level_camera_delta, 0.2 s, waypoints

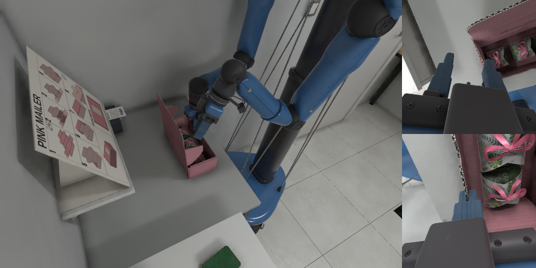R 36 798 759, 0 100 0, -89 0 -46, 3. L 40 588 538, -37 91 -20, 6 24 97, 46. Base. Camera 875, 6 75 66, 100 -8 0

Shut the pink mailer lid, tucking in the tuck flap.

R499500500500500500497 L490486505489524497500 B500500500
